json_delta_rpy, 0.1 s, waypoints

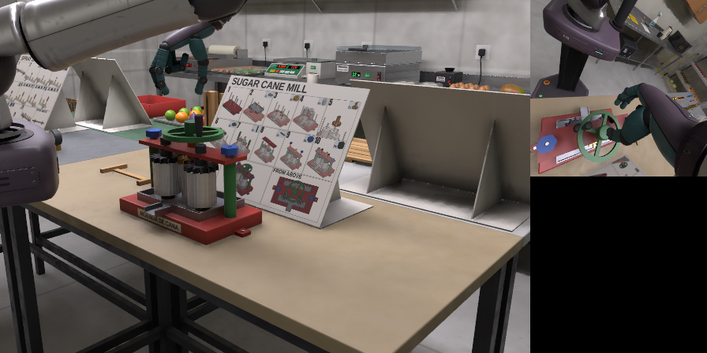R 428 119 271, -2 -2 -100, -92 39 1, 49, tips 15 15 124, 23 79 125, 6 79 125, -10 40 65, -21 39 59. Base. Camera 3 -839 391, 52 81 -28, 84 -54 1

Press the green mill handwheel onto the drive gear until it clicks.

{"arm": {"position": {"x": -82.7, "y": -27.5, "z": 30.0}, "rotation": {"roll": 0.0, "pitch": 0.2, "yaw": 0.0}, "thumb": {"thumb_x": 0.1, "thumb_y": -0.5, "thumb_z": 0.4}, "middle": {"middle_x": -0.4, "middle_y": 0.8, "middle_z": 0.2}, "ring": {"ring_x": 0.0, "ring_y": 0.1, "ring_z": 0.8}, "little": {"little_x": 0.1, "little_y": 0.2, "little_z": -0.9}}}
